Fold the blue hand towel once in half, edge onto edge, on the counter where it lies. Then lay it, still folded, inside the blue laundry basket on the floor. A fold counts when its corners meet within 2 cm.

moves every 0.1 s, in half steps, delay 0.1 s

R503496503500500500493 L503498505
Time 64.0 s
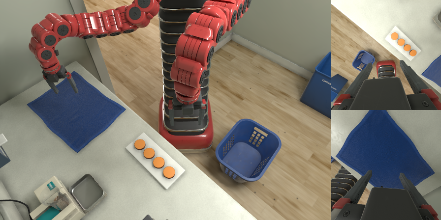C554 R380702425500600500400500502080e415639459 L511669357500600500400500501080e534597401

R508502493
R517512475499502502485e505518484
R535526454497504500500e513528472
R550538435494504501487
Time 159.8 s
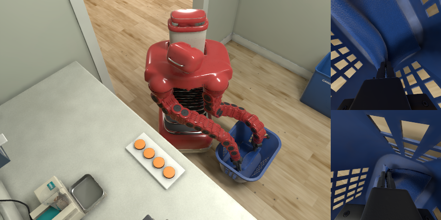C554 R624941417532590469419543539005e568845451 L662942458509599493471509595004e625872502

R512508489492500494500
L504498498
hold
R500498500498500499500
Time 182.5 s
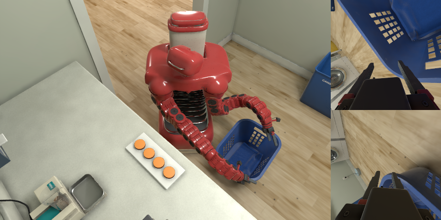C554 R627889376571570495436568536034e545831415 L678888447537579451484557581070e631854520

done
